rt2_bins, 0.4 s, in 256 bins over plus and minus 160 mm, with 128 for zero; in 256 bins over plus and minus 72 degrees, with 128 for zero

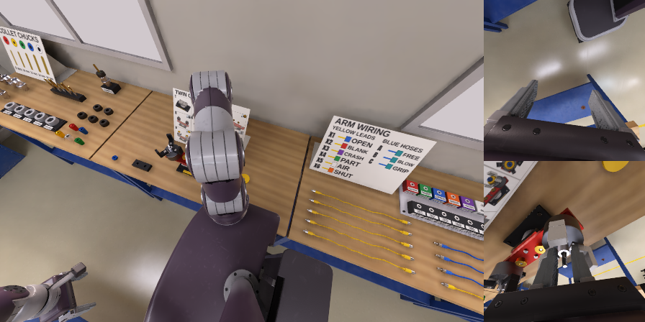R 247 -395 148, 18 31 -94, -87 50 0, 26. L 398 195 182, 0 0 -100, -84 54 0, 89. Base. Head -69 61. Camera -35 -63 868, 17 -46 -87, -93 -36 0

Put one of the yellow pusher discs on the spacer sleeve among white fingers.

0 124 128 164 127 130 125 77 128 128 128 128 128 128 13 128 128 128 128 128
